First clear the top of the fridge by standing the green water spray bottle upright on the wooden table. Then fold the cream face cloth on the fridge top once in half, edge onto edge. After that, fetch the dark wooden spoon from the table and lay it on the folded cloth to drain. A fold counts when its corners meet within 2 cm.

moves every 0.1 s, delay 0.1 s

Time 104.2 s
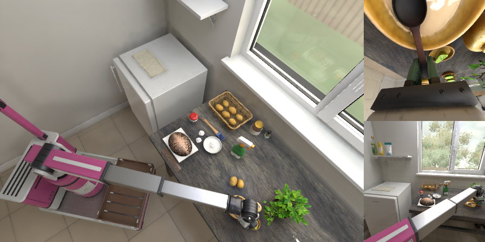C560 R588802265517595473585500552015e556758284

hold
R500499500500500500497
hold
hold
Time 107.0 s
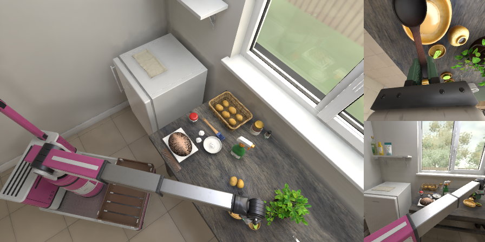C560 R584784272505599491585500552015e558740283

R487490525502499501500
R483488532503499502500
R480488539503499502500
R477488543503500502500
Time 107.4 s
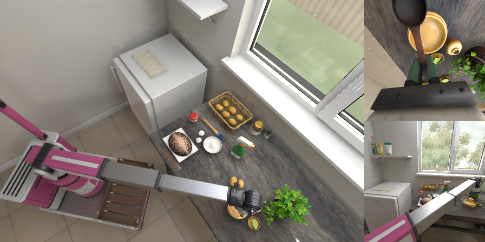C560 R578780285503600495585500553015e551735295

R475488547503500502500
R475488547503499502500
R474490547
R473493548501500501500
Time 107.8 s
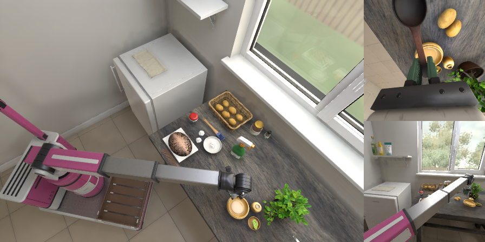C560 R567775305501600499584500554015e541731312

R473495548501500501500
R475496548
R476497549
R476497550
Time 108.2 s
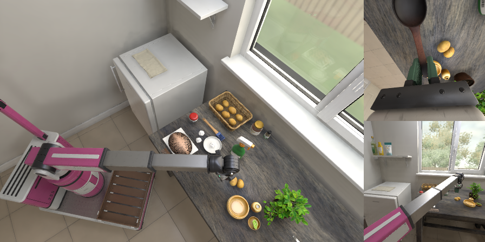C560 R555773327500600500584500554015e530730331

R476496549
R476496547
R475497547500499500500
R475498548
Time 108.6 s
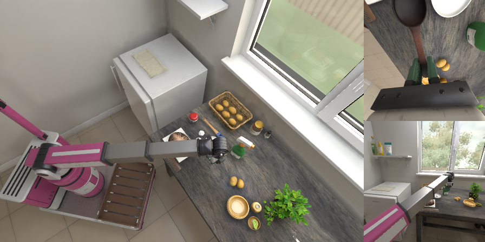C560 R546772345500600500584500554015e522729346

R476498548
R476497547501500500500
R476496547
R476496547
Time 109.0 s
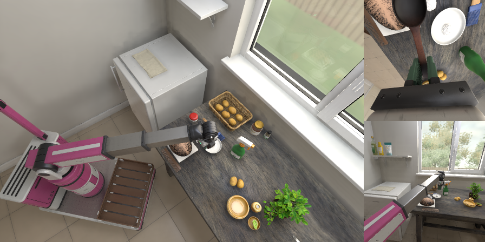C560 R534771369500600500584500554015e509729370

R476497547
R475498547
R475499547
R475499546
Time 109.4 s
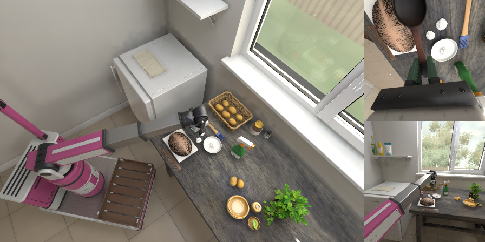C560 R525770388500600500584500554015e501728384

R475499547
R475499547501499500500
R476499547
R476500547
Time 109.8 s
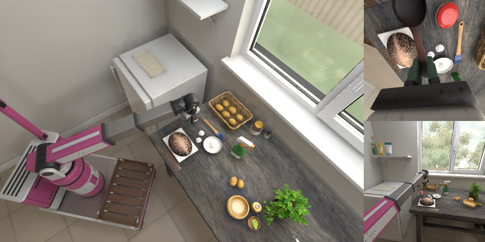C560 R512770411500600500583500555015e488729407

R477500547
R477500547500499501500
R477500547
R477500546
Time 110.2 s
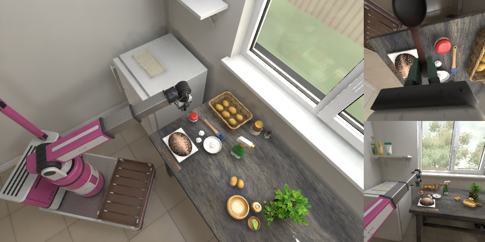C560 R503771430500600500583500556015e481729421

R476501546
R476502547501499500500
R477502548
R478502549
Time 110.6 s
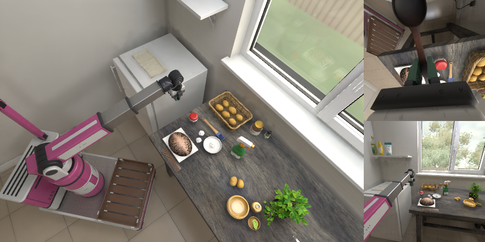C560 R493772451500600500583500556015e472730439

R477502549500499500500
R477501548
R477501547
R478502546
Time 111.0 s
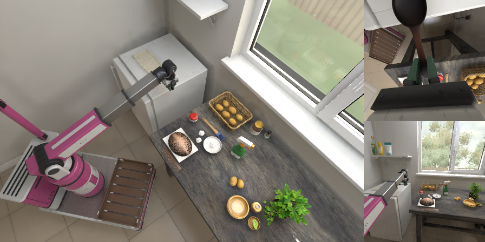C560 R482773476500600499582500557015e461731464

R477503547501499500500
R476503548
R476503548
R476503547
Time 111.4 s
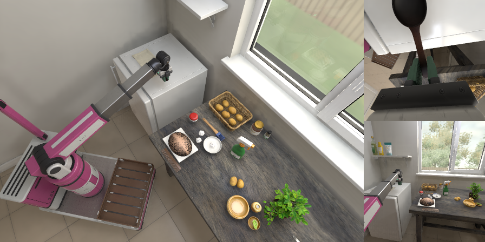C560 R471775497500600500581500558015e452733483

R475505546
R475507546
R476507547501499501500
R476507547
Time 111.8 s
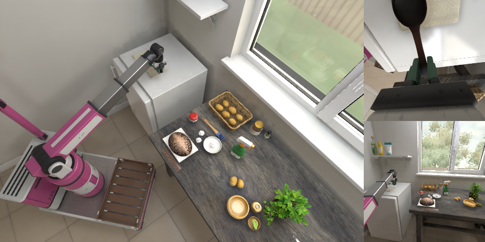C560 R462778515500600500581500558015e445735497

R476509545
R476512541500500500500
R479515535
R482515529
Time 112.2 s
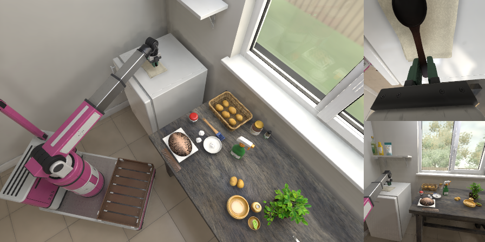C560 R450784537500600500581500559015e434741519

R487512523
R490509518
R494506511
R496503505
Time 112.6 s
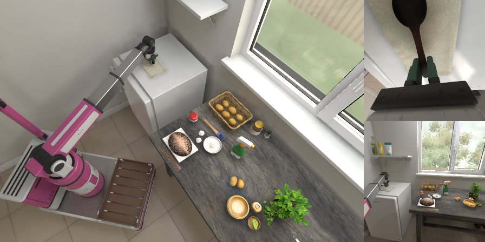C560 R444789547500600500581500559015e430745527

R498500502
hold
hold
hold
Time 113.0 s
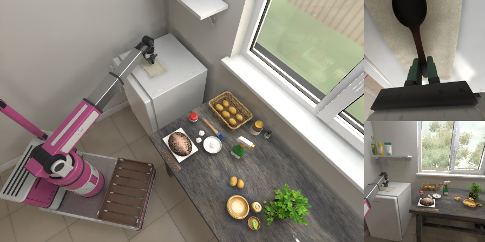C560 R443790548500600500581500559015e430745528

hold
hold
R501498498
R501498497
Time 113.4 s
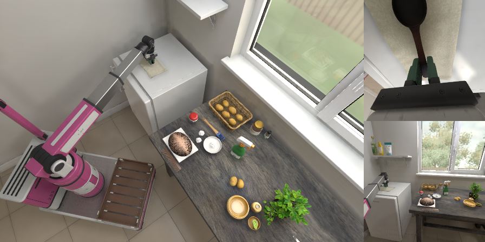C560 R443790548500600500581500559015e430745528

hold
hold
hold
R500500500
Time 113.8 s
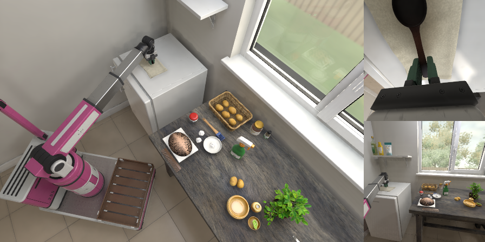C560 R444790548500600500581500559015e430745527

R500501500
R500503500501500500500
R499504500
R499505500501500501500
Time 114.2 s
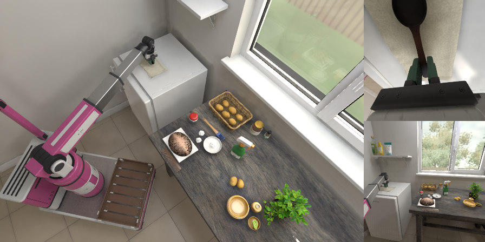C560 R444792548500600500581500559015e430747527

R499506501
R500506501501500501500
R499506501
R499506500501500500500
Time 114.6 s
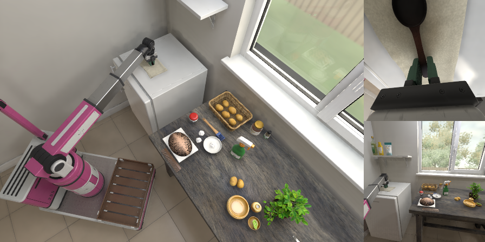C560 R443795549498600502581500559015e430750527

R499505500501500500500
R500503500
R500502500
hold
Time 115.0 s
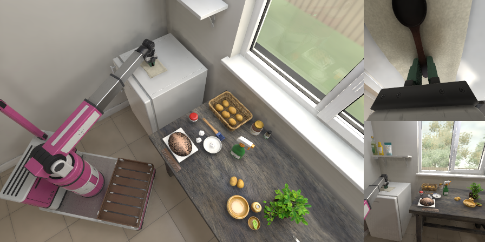C560 R443797549498600502581500559015e430752527

hold
hold
R500498499501500501507
hold
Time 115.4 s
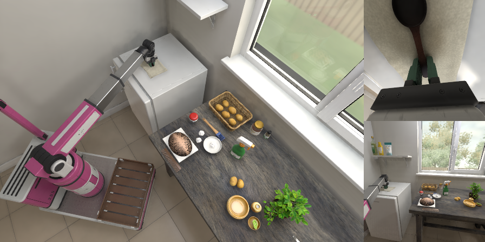C560 R443798549498600503581500559015e430752527

R501498499500500500500
hold
R500498500500500500506
hold
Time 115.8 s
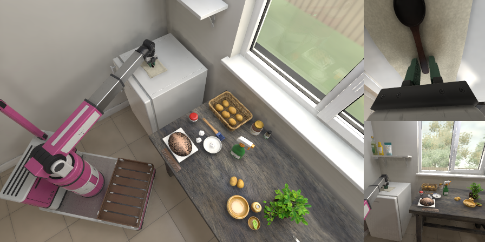C560 R443798549498600503581500559028e430752527

R500498499
hold
hold
hold
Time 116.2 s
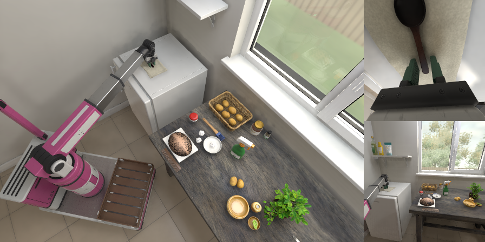C560 R443798549498600503581500559028e430752527

R500496499
R500493499500500500503
R501488499
R501484499500500500509
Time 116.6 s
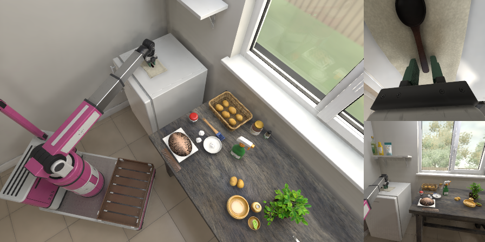C560 R443796549498600503581500559028e430751527

R501478498
R500473498500500500510
R496468500
R491467502499500499509
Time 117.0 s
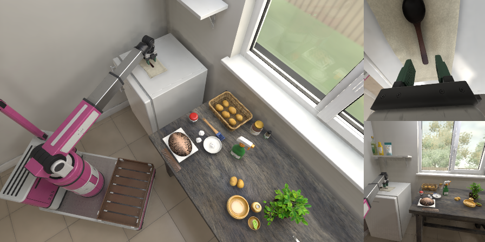C560 R443788549498600503581500559047e430743527

R485469504498500499500
R481471506498500499509
R478473507
R475474507500500499506
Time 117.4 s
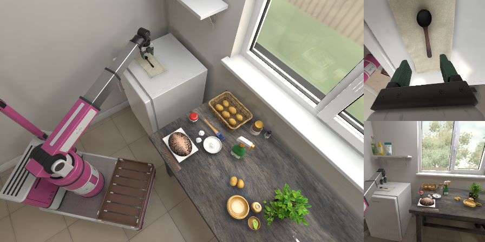C560 R437775551499600500581500559065e424731530

R473477505500500500500
R471478504500500500506
R470479504
R470480503500500500505
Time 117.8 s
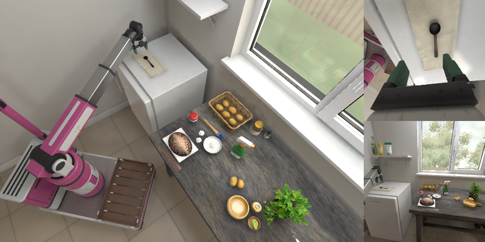C560 R423763555500600500581500559077e410720533

R469482503
R468485502500500501505
R467488501
R467490501500500500504
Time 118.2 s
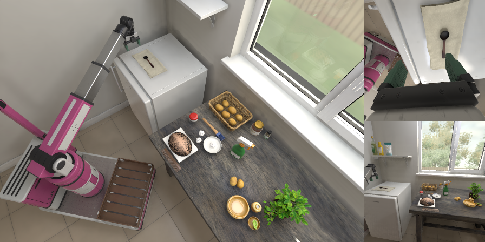C560 R411757556500600500581500559087e400716534

R470492501
R473494500
R479495500
R484496500500500501503
